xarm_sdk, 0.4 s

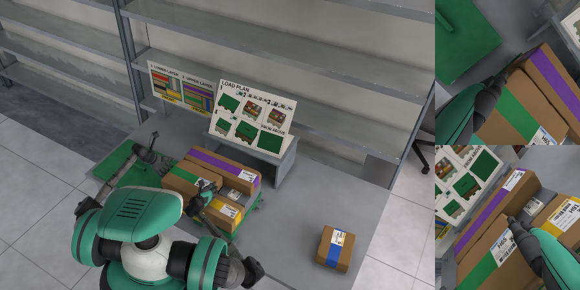R 526 20 251, 64 69 -34, 52 -72 -47, 24, tips 56 104 74, 26 137 103, 4 147 108, -17 138 104, -40 117 91. L 583 139 266, -1 -89 -46, -52 -38 76, 23, tips 56 -104 74, 26 -137 104, 4 -147 109, -17 -138 103, -40 -120 88. Base. Camera -544 -446 1643, 68 23 -70, 29 -96 -3
right.set_servo_cartesian([526.4, 20.2, 251.2, -125.8, -54.8, -12.6])
right.set_gripper_position(209)
right.move_thumb(55.6, 103.6, 74.4)
right.move_index(26.5, 137.4, 103.5)
right.move_middle(4.1, 147.1, 108.3)
right.move_ring(-17.3, 138.4, 103.6)
right.move_little(-39.9, 117.3, 91.4)
left.set_servo_cartesian([583.5, 139.2, 266.0, 120.8, -27.3, -16.0])
left.set_gripper_position(207)
left.move_thumb(55.7, -103.6, 74.3)
left.move_index(26.3, -136.9, 103.6)
left.move_middle(4.1, -146.9, 109.0)
left.move_ring(-17.4, -138.5, 103.5)
left.move_little(-39.5, -120.4, 88.3)
base.move(0.0, 0.0, 0.0)

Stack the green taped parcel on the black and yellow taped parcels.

right.set_servo_cartesian([518.1, 5.8, 269.0, -119.7, -55.1, -12.9])
right.set_gripper_position(205)
right.move_thumb(56.2, 103.5, 74.6)
right.move_index(25.5, 130.4, 109.5)
right.move_middle(4.1, 152.5, 102.8)
right.move_ring(-17.2, 144.2, 98.5)
right.move_little(-40.1, 122.5, 85.3)
left.set_servo_cartesian([585.4, 149.4, 282.5, 118.4, -27.8, -16.1])
left.set_gripper_position(187)
left.move_thumb(56.3, -103.5, 74.5)
left.move_index(26.9, -132.5, 107.9)
left.move_middle(4.2, -149.9, 106.1)
left.move_ring(-17.2, -141.5, 100.2)
left.move_little(-40.4, -122.4, 85.3)
base.move(-0.1, 0.0, 0.0)
